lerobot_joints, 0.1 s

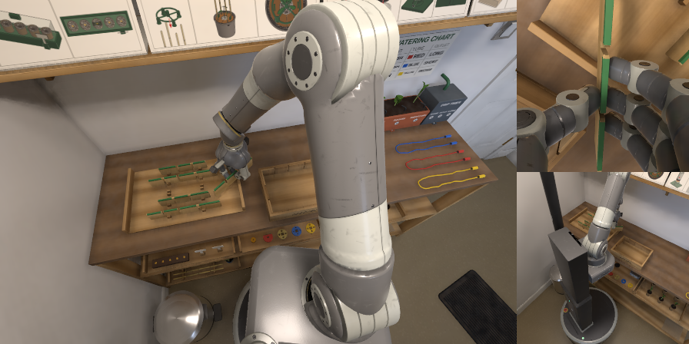R joints -21 32 16 117 -23 34 -15, 462 290 144, 4 6 -100, 61 79 7, 0, tips 0 -12 175, 30 10 178, 0 10 178, -30 10 178. Torso joints 891. Base. Head 5 58. Camera 8 163 885, 53 5 -85, 9 -100 0
{"j1.pos": -21.2, "j2.pos": 31.6, "j3.pos": 16.1, "j4.pos": 116.7, "j5.pos": -22.6, "j6.pos": 34.2, "j7.pos": -14.8, "grip.pos": 0, "thumb_x.pos": 0.0, "thumb_y.pos": -12.5, "thumb_z.pos": 175.3, "index_x.pos": 30.3, "index_y.pos": 9.8, "index_z.pos": 178.1, "middle_x.pos": 0.0, "middle_y.pos": 9.9, "middle_z.pos": 177.9, "ring_x.pos": -30.3, "ring_y.pos": 10.0, "ring_z.pos": 178.0, "t1.pos": 890.7, "forward.pos": 0.0, "left.pos": 0.0, "turn_left.pos": 0.0, "pan.pos": 5.0, "tilt.pos": 58.0}

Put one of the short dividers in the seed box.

{"j1.pos": -15.9, "j2.pos": 30.7, "j3.pos": 18.2, "j4.pos": 118.6, "j5.pos": -23.9, "j6.pos": 34.0, "j7.pos": -23.7, "grip.pos": 0, "thumb_x.pos": 0.0, "thumb_y.pos": 7.0, "thumb_z.pos": 165.7, "index_x.pos": 30.3, "index_y.pos": -1.9, "index_z.pos": 173.2, "middle_x.pos": 0.0, "middle_y.pos": -0.8, "middle_z.pos": 173.8, "ring_x.pos": -30.3, "ring_y.pos": -0.8, "ring_z.pos": 173.7, "t1.pos": 890.7, "forward.pos": -0.1, "left.pos": 0.0, "turn_left.pos": 0.0, "pan.pos": 5.2, "tilt.pos": 58.0}
